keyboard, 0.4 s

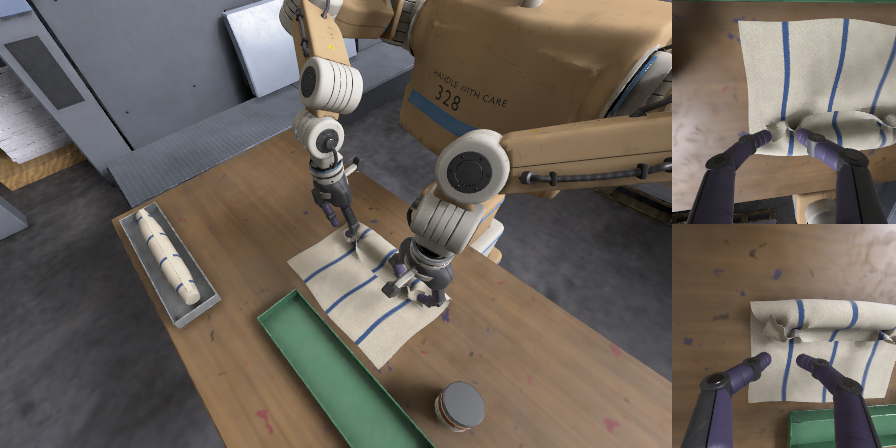R -18 518 418, 12 99 -4, 64 -11 -76, 28, tips 0 -23 146, 0 22 146. L 112 520 267, -2 99 13, -65 -11 75, 28, tips 0 23 146, 0 -22 147. Base. Camera 596, -4 77 63, 100 6 0

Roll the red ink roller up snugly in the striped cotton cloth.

R> a2 r2 w3 x1 L> a1 r1 w3 k1 z2 thumb 0 2 0 index 0 -2 0
